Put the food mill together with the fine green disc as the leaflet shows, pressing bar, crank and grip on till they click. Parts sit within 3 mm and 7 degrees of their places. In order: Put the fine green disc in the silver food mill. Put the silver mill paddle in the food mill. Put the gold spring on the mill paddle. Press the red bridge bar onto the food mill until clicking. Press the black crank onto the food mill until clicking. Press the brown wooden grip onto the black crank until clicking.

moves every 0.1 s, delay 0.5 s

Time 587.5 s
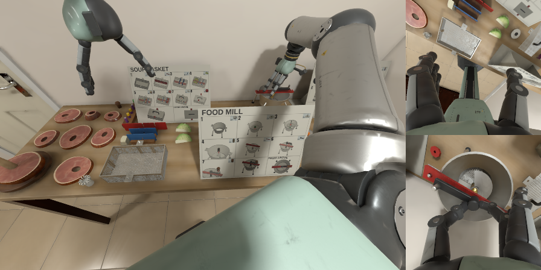C550 R603602421501600505422504438016t500482644i523583644m500516645r477578645e576523337 L447543333500600500590500544126t500576645i523426647m500426647r477426647e436481258

R500500497t500515494i500505497m500477490r500498501
Rt500510497m500483494r500499500
R499499498t500508498m500487496
Rt500506498m500490497
Rt500505499m500492498r500501500
R500499498t500504499i500503498m500494498r500503499
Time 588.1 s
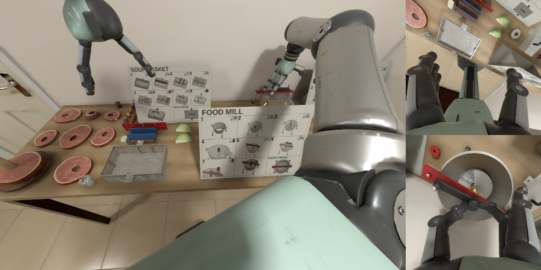C550 R603602422501600506422504438016t500482644i523583644m500516645r477578645e577524338 L447543334500600500590500544126t500576645i523426647m500426647r477426647e437482258

R500498497i500504497m500495499r500505498
R499497497t500504499i500506496r500507496
R499496498t500503499i500506496m500496499r500508496
R499495498i500507495r500508496
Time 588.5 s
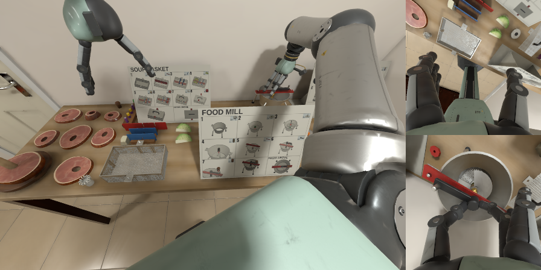C550 R603602421501600505422504438018t500481644i523587642m500516646r477577645e576523337 L447543334500600500590500544126t500576645i523426647m500426647r477426647e437482258

R499494498i500505496r500507496
R499494498i500504497m500496499r500505497
Rt500502499r500504497
Ri500504497
Rr500502498
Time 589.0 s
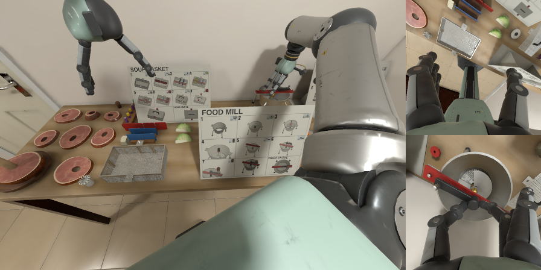C550 R603601421501600505422504438019t500480645i523591639m500517647r477584642e576523337 L447543333500600500590500544126t500576645i523426647m500426647r477426647e436482258

R500497497r500502499
Rm500497499
R500496498t500501500m500499500r500499500
R499493498t500499500i500499501m500501500r500498501
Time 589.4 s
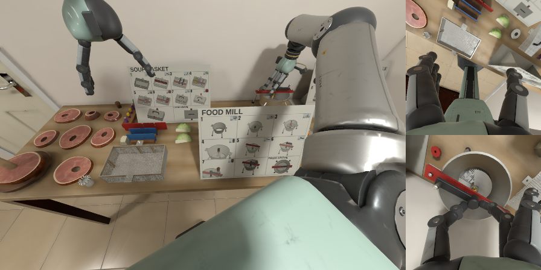C550 R603600421501600505422504438020t500480645i523595636m500518647r477591638e576523337 L447543333500600500590500544126t500576645i523426647m500426647r477426647e436481257

R499488498
R499484497t500498500m500501500
R499477497t500496500i500502499m500504500r500503498
R499469498t500493500i500504497m500507499r500507495
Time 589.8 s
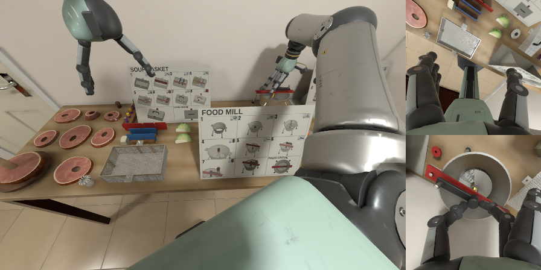C550 R603600421501600505422504438020t500480645i523597634m500518647r477594636e576522337 L447543333500600500590500544126t500576645i523426647m500426647r477426647e436481258

R499459498t500490500i500505496m500509499r500508494
R499454497t500491500m500509499r500506495
R499453496t500495500i500503497m500506500r500504497
R499457493r500503498
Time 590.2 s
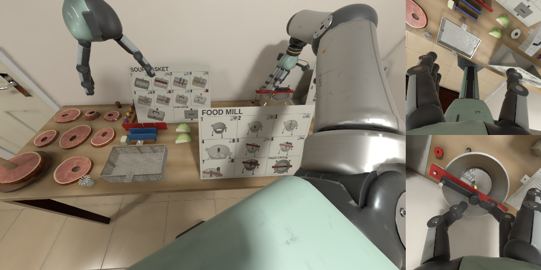C550 R603595421501600506422504438022t500479645i523596635m500519647r477592637e575521337 L447543333500600500590500544126t500576645i523426647m500426647r477426647e436481258

R496465486t500499500i500503498
R494474479i500504496e496475489
R492484475i500503497e495483493
R491492473i500501499e497491496
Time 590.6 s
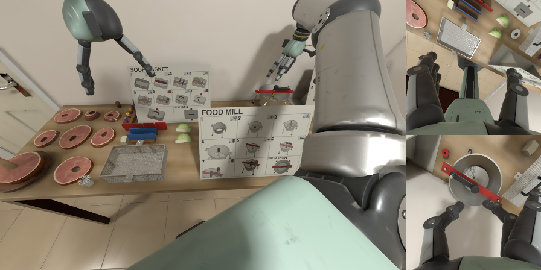C550 R603579421501600506422504438038t500471645i523600631m500527646r477600632e572517336 L447543333500600500590500544126t500576645i523426647m500426647r477426647e436481258

R490498473
R490500467r500502498
R488500457
R486498452
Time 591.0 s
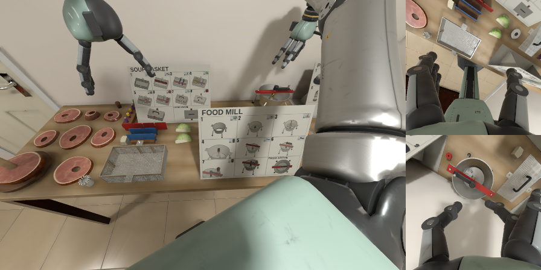C550 R602565417501600506422504438043t500469645i523601630m500530646r477602630e570509332 L447543333500600500590500544126t500576645i523426647m500426647r477426647e436482258

R486498454e533480459
R487499461
R488500470
R491500480e509496485
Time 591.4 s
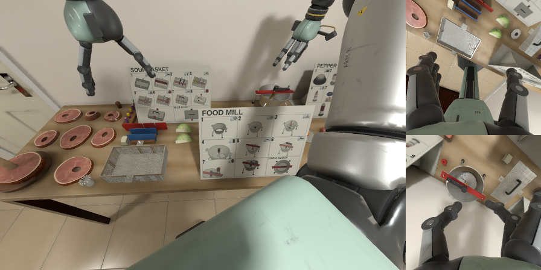C550 R599563405501600506422505438044t500469645i523603629m500530646r477601630e575500325 L448544333500600500590500544126t500576645i523426647m500426647r477426647e436482258

R494500486
R497499490e500496494
hold
hold
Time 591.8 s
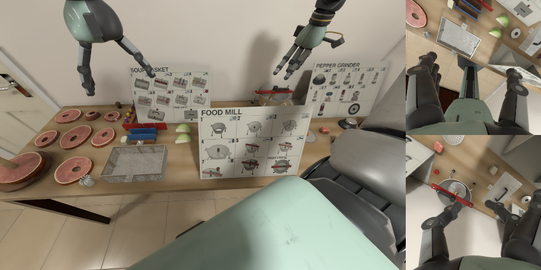C550 R593563388501600506422505438044t500469645i523602629m500530647r477601631e591491307 L447544334500600500590500544126t500576645i523426647m500426647r477426647e435482259

hold
hold
B501501501
B504506502
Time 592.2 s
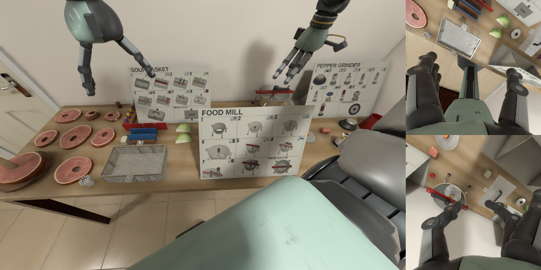C550 R590563381501600506422504438044t500469645i523602629m500530647r477601631e594489300 L447544334500600500590500544126t500576645i523426647m500426647r477426647e436482258

B508512503
B512518504
B517524506
B521530507
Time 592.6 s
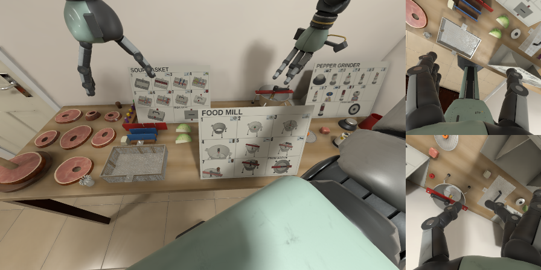C550 R590563381501600505422504438044t500469645i523602629m500530647r477601631e594489300 L447544334500600500590500544126t500576645i523426647m500426647r477426647e436482258

B524535508
R499499498 B527540510
B531544511
B533548512
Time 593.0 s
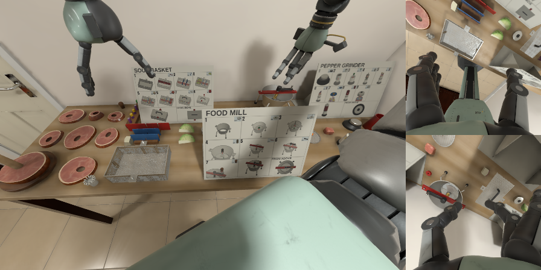C550 R589564381501600506422504438044t500469645i523602629m500530646r477601631e592489301 L447544334500600500590500544126t500576645i523426647m500426647r477426647e434482258

B535552513
B537555514
B540557514
B540558514
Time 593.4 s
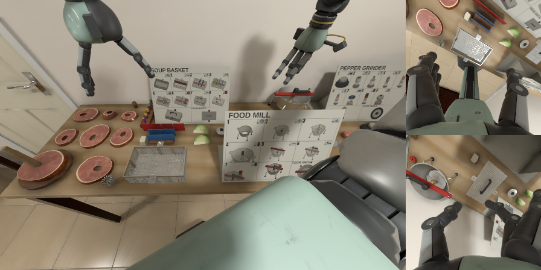C550 R590563381501600505422504438044t500469645i523602629m500530647r477601631e593489300 L447544334500600500590500544126t500576645i523426647m500426647r477426647e435482258

B540559515
B540559515
B540559515
B540558515
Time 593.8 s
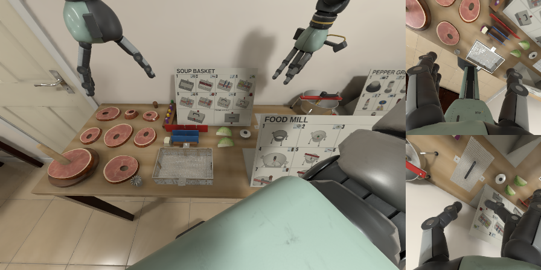C550 R590564381501600505422504438044t500469645i523602629m500530647r477601631e593489300 L447544334500600500590500544126t500576645i523426647m500426647r477426647e435482258

B538556514
B537555513
B535552513
B533548512
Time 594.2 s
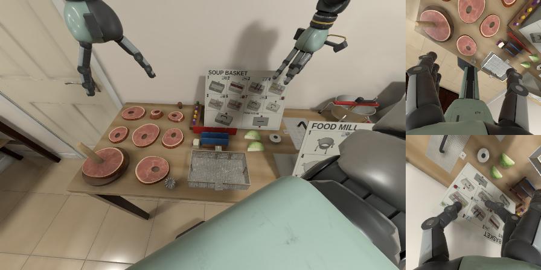C550 R590563381501600505422504438044t500469645i523602629m500530647r477601631e594489300 L447544334500600500590500544126t500576645i523426647m500426647r477426647e436482258

B530543511
B527539510
B523533508
B520529507
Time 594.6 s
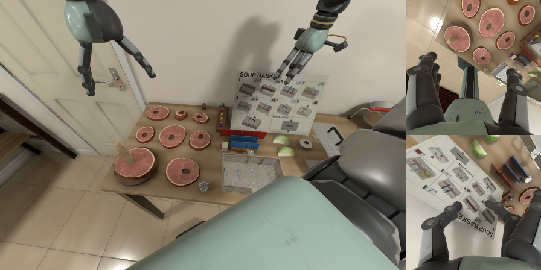C550 R590563381501600505422504438044t500469645i523602629m500530647r477601631e594489300 L448544334500600500590500544126t500576645i523426647m500426647r477426647e436482258

B516523506
B511516504
B507510503
B503505501
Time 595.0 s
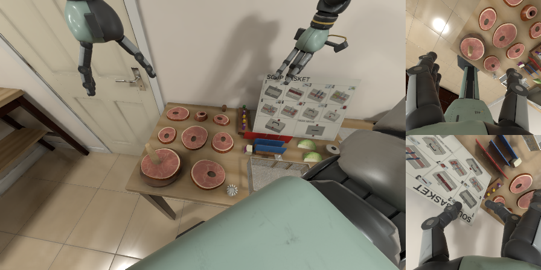C550 R591563381501600505422504438044t500469645i523602629m500530647r477601631e595489300 L448544334500600500590500544126t500576645i523426647m500426647r477426647e437482258

hold
hold
hold
hold
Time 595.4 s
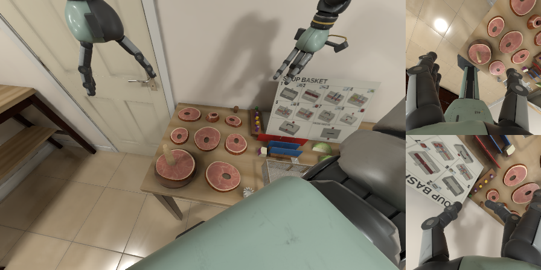C550 R591563381501600505422504438044t500469645i523602629m500530647r477601631e595489300 L448544334500600500590500544126t500576645i523426647m500426647r477426647e437482258

hold
hold
hold
hold
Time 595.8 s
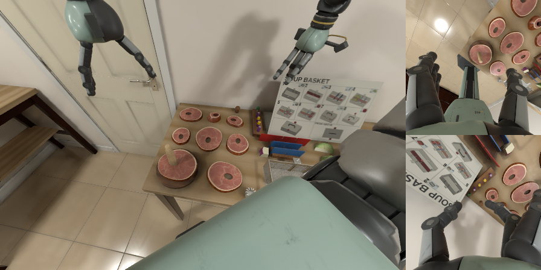C550 R590563381501600505422504438044t500469645i523602629m500530647r477601631e594489300 L448544334500600500590500544126t500576645i523426647m500426647r477426647e436482258

R495503502500502500500
R488508507501504500500
R481516513501508500500
R475522517502511501500
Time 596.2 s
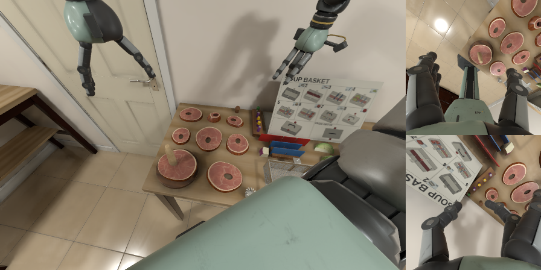C550 R590563381501600505422504438044t500469645i523602629m500530646r477601631e594489300 L447544334500600500590500544126t500576645i523426647m500426647r477426647e436482258

R470527522502513501500
R468528523502515501500
R467528523502516501500
R467527523503516501500
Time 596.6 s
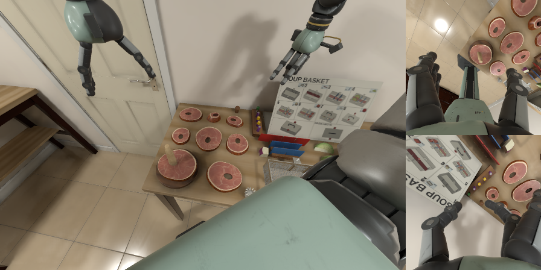C550 R588565383501600506420504440044t500469645i523602629m500530647r477601631e593490302 L447544334500600500590500544126t500576645i523426647m500426647r477426647e436482259

R468528522503517501500
R470531521503517502500
R473534519503516502500
R477538516503516502500
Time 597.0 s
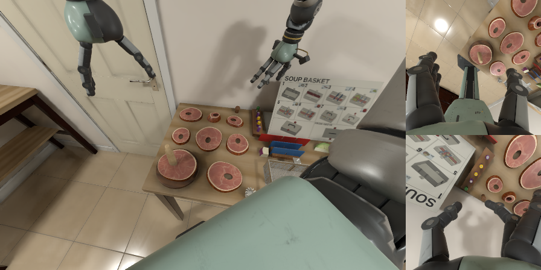C550 R576577392502600507410505457044t500469645i523602629m500530647r477601631e590495312 L447544334500600500590500544126t500576645i523426647m500426647r477426647e436482258

R482541513503515502500
R486542510502514502500
R491539506502513502500
R495535502502511502500
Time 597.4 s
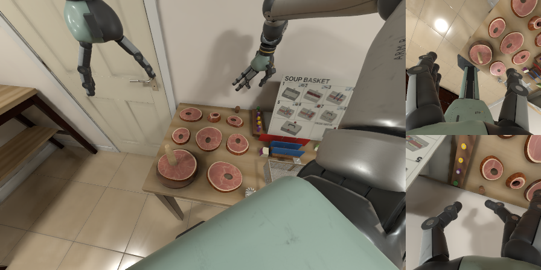C550 R563590403502599510402504481044t500469645i523602629m500530647r477601631e583502323 L447544334500600500590500544126t500576645i523426647m500426647r477426647e436482258

R498530499502508501500
R499523498501504501500
R500516497501502501500
R500510498
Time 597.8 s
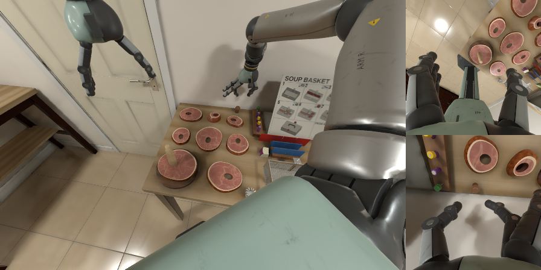C550 R554608409503599512400502504044t500469645i523602629m500530647r477601631e578513332 L448544334500600500590500544126t500576645i523426647m500426647r477426647e436482258

L499500498
R499500499
hold
hold
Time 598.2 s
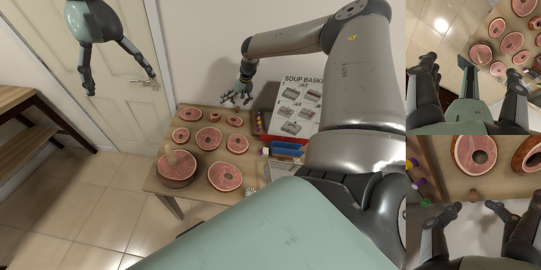C550 R553622410503599513401501517044t500469645i523602629m500530647r477601631e578520335 L448544333500600500590500544126t500576645i523426647m500426647r477426647e436482258

R501502503
R501507507
R501514508
R501517508
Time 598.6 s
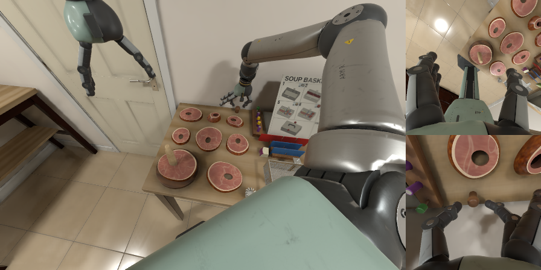C550 R553625410502599514402500517044t500469645i523602629m500530647r477601631e579521336 L447544334500600500590500544126t500576645i523426647m500426647r477426647e436482258

R501518504
R500516500
R500511498
R500506498
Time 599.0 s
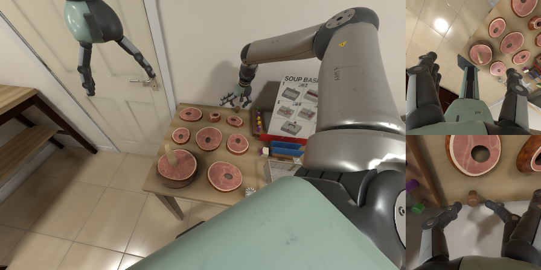C550 R553627413502599514402500517044t500469645i523602629m500530647r477601631e577523337 L447544334500600500590500544126t500576645i523426647m500426647r477426647e436482258

R499503498
hold
hold
hold
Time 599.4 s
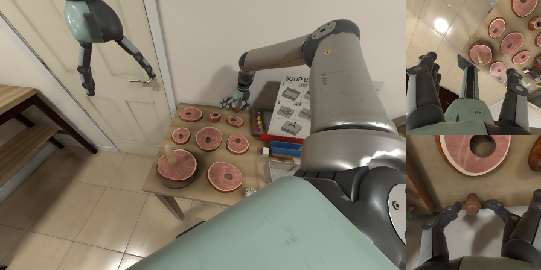C550 R554635414502599514402500517044t500469645i523602629m500530647r477601631e575528339 L447544333500600500590500544126t500576645i523426647m500426647r477426647e436482258

Rt500503500m500497500r500502498
Rt500505500m500495500
hold
Rt500505500m500495500r500502498
Rt500505500m500495500
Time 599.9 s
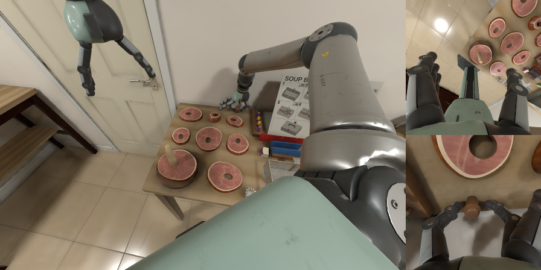C550 R554637414502599514402500517044t500469645i523602629m500530647r477601631e575529340 L447544333500600500590500544126t500576645i523426647m500426647r477426647e436482258

Rt500505500m500495500
Rt500505500m500495500
Rt500505500m500495500
Rt500505500m500495500
Rt500505500m500495500
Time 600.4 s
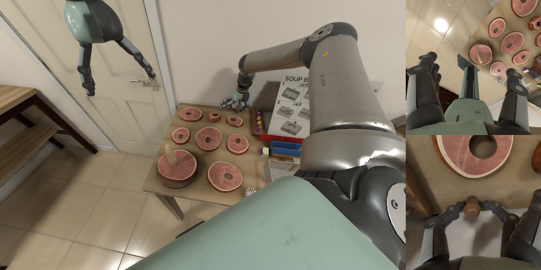C550 R554637414502599514402500517034t500473645i523602629m500525646r477601631e575529340 L447544334500600500590500544126t500576645i523426647m500426647r477426647e436482258

Rt500501500m500499500
Rt500510496i500497503m500484493r500501499
Rt500520491i500494505m500469484r500498502
Rt500527486i500494505m500461476r500495504
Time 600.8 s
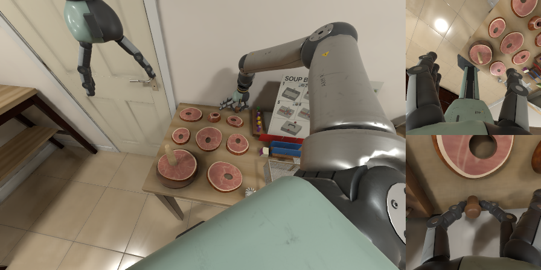C550 R554637414502599514402500517023t500479645i523602629m500519646r477600631e575529340 L447544334500600500590500544126t500576645i523426647m500426647r477426647e436482258

Rt500526487i500494505r500493505
Rt500526487i500494505m500462477r500493505
R500496498i500493505r500493505
R500493498i500494504r500493504
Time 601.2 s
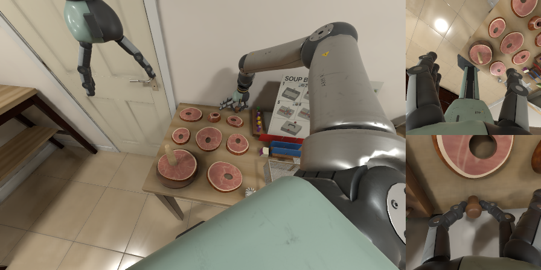C550 R554636414502599514402500517018t500481645i523602629m500517647r477600632e575529340 L447544334500600500590500544126t500576645i523426647m500426647r477426647e436482258

R500489498r500494504
R500487498i500495503r500495503
R500483499i500495503r500495503
R500477499i500495503r500497501
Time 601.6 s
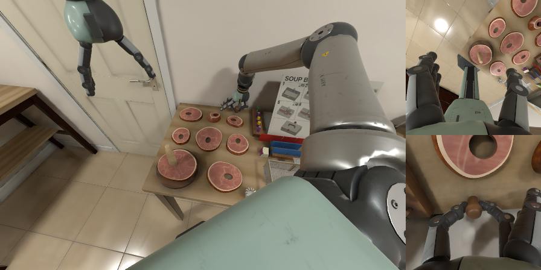C550 R554637414502599514402500517015t500483644i523595635m500516646r477593637e575529340 L447544334500600500590500544126t500576645i523426647m500426647r477426647e436482258

R499469499
R499461499i500497501r500498501
R499454499r500496502
R499449498i500498501
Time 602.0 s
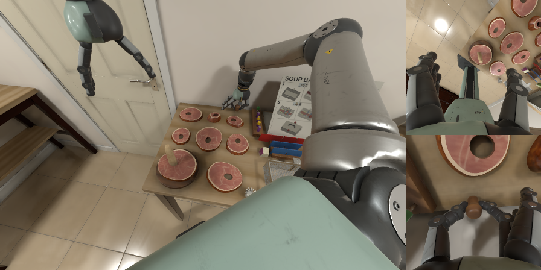C550 R554633414502599514401500517015t500483644i523589640m500516646r477586642e575527339 L447544333500600500590500544126t500576645i523426647m500426647r477426647e436482258

R499452494i500496502r500498501
R499459488
R500470478
R500482467
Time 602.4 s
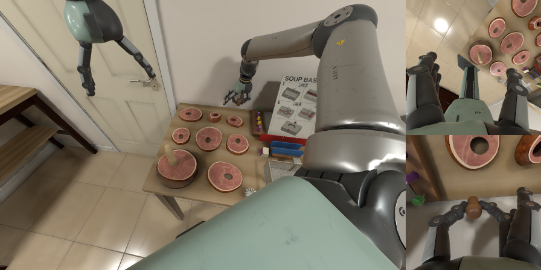C550 R554621415502599514402500517015t500483644i523583643m500516646r477582643e576520336 L447544333500600500590500544126t500576645i523426647m500426647r477426647e436482258

R500491456
R499497448e535499480
R499499447
R498498450
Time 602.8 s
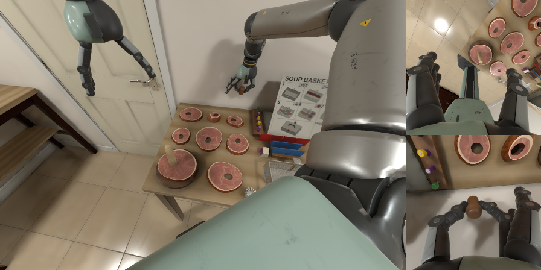C550 R553601413502599514401499517015t500483644i523580645m500516646r477579645e576510331 L447544333500600500590500544126t500576645i523426647m500426647r477426647e436482258

R498498457e518495483
R498499465
R498500473
R499500481
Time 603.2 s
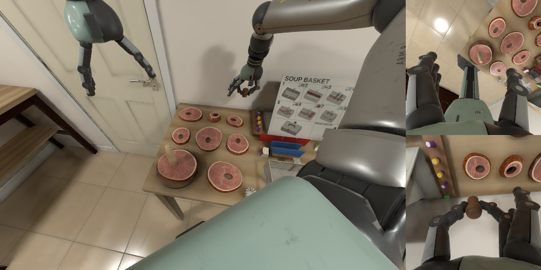C550 R553596395502599514402500517015t500483644i523579645m500516646r477579645e590506322 L448544334500600500590500544126t500576645i523426647m500426647r477426647e436482258

R500499489
R500499495
hold
hold
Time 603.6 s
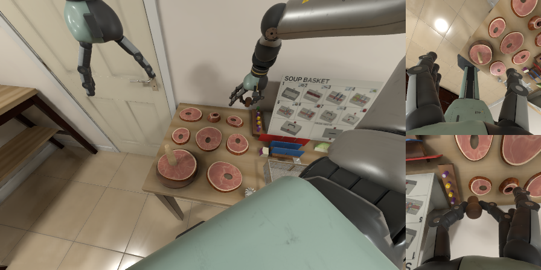C550 R552596377502599515402500517015t500483644i523579645m500516646r477579645e600506314 L447544334500600500590500544126t500576645i523426647m500426647r477426647e436482258

hold
B499499500
B496494500
B492488499
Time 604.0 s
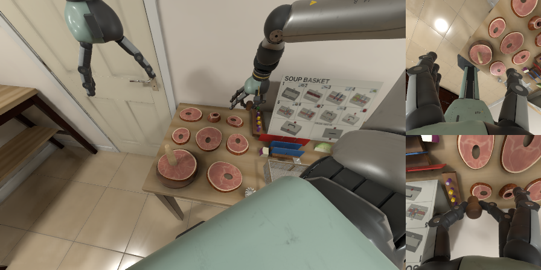C550 R552597372502599514402500517015t500483644i523579645m500516646r477579645e603507312 L447544334500600500590500544126t500576645i523426647m500426647r477426647e436482258

B488482498
B483476498
B479469498
B476465497
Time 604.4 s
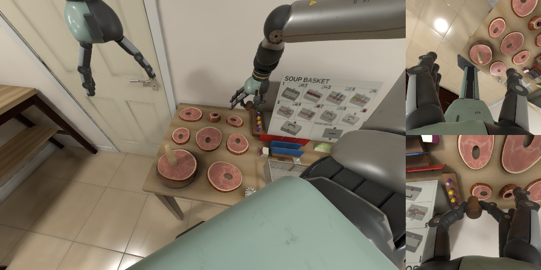C550 R553597372502599514402500517015t500483644i523579645m500516646r477579645e603507312 L447544334500600500590500544126t500576645i523426647m500426647r477426647e436482258

B472460496
B469456496
B467451496
B465448496
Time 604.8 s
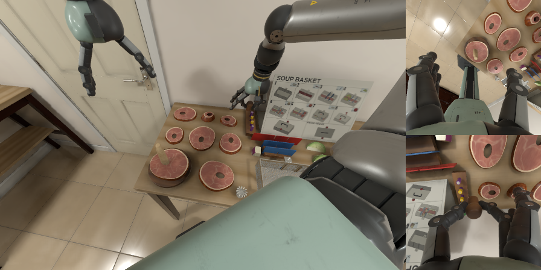C550 R553597372502599514402500517015t500483644i523579645m500516646r477579645e602507312 L448544334500600500590500544126t500576645i523426647m500426647r477426647e435482258

B462445496
B461443495
B459441495
B459440495
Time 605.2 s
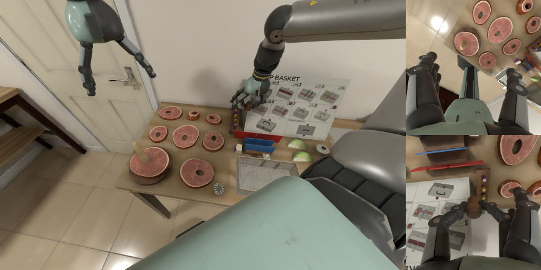C550 R553597372502599514402500517015t500483644i523579645m500516646r477579645e601507313 L448544334500600500590500544126t500576645i523426647m500426647r477426647e434482259

B459441495
B459441495
B460442495
B461444495
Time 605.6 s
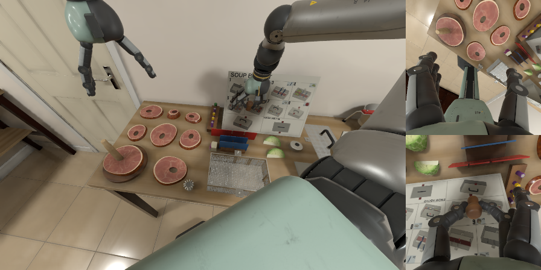C550 R553597372502599514402500517015t500483644i523579645m500516646r477579645e599507313 L448544334500600500590500544126t500576645i523426647m500426647r477426647e432482259

B463446495
B465449496
B467452496
B470456496
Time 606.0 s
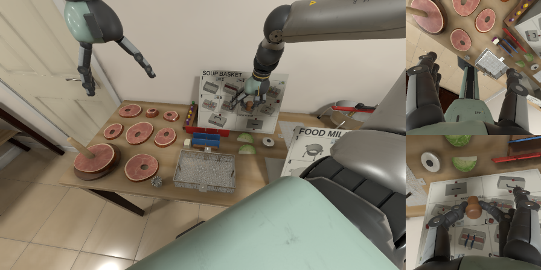C550 R552597372502599514402500517015t500483644i523579645m500516646r477579645e599507313 L447544334500600500590500544126t500576645i523426647m500426647r477426647e432482259

B474462497
B478468497
B481473497
B485478498
